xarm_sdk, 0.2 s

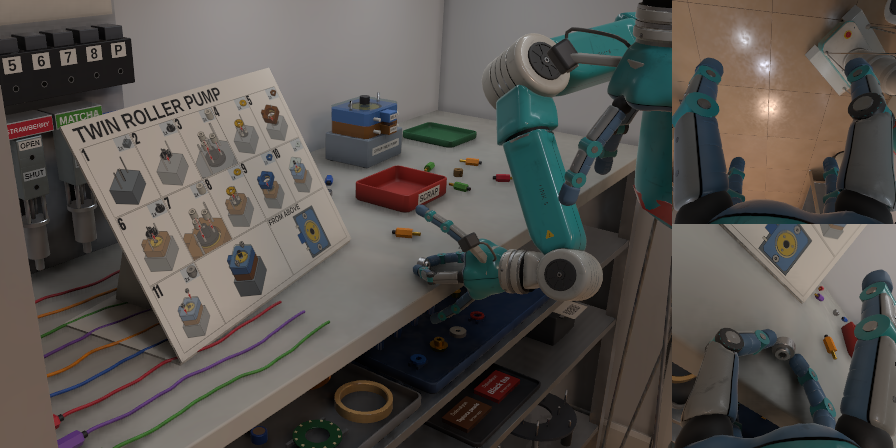R 479 -123 10, 67 -71 -20, -73 -69 0, 22, tips 0 -19 122, 84 0 118, 0 17 122, -84 0 118. L 418 280 265, 0 0 -100, 0 -100 0, 126, tips 0 73 123, 73 0 123, 0 -73 123, -73 0 123. Base. Camera 808 845 484, -18 -91 -37, -98 19 1
right.set_servo_cartesian([478.5, -122.7, 10.3, -179.0, -78.2, -47.6])
right.set_gripper_position(147)
right.move_thumb(0.0, -18.6, 122.3)
right.move_index(84.3, 0.0, 117.6)
right.move_middle(0.0, 16.5, 121.6)
right.move_ring(-83.9, 0.0, 117.7)
left.set_servo_cartesian([418.4, 280.0, 265.4, 180.0, 0.1, 0.1])
left.set_gripper_position(850)
left.move_thumb(0.0, 72.7, 123.1)
left.move_index(72.8, 0.0, 123.1)
left.move_middle(0.0, -72.8, 123.1)
left.move_ring(-72.8, 0.0, 123.1)
base.move(0.0, 0.0, 0.0)

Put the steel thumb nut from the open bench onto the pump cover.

right.set_gripper_position(197)
right.move_thumb(0.0, -20.7, 122.3)
right.move_index(93.3, 0.0, 110.6)
right.move_middle(0.0, 20.9, 122.4)
right.move_ring(-93.9, 0.0, 109.7)
left.set_servo_cartesian([418.3, 279.9, 265.5, 180.0, 0.1, 0.1])
